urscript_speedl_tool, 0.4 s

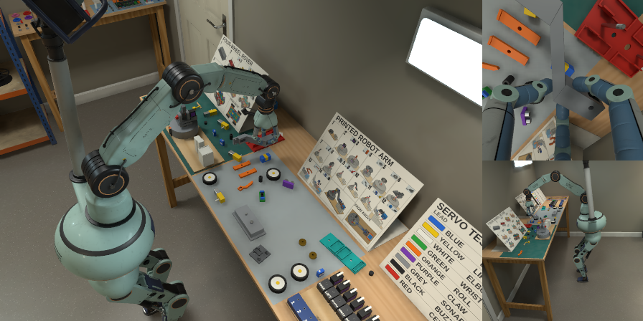R 88 1045 1186, 1 100 0, 83 -1 56, 27, tips 0 -20 146, 20 11 146, -19 11 146. Base. Camera 2008, -1 70 71, 100 1 0

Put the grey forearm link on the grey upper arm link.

speedl(in_tool([0.097, -0.067, -0.117, -0.52, -0.14, -0.57]), a=5)
rq_move(234)
set_thumb([0.000, 0.000, 0.000])
set_index([0.000, 0.000, 0.000])
set_middle([0.000, 0.000, 0.000])
set_base([0.000, 0.000, 0.000])
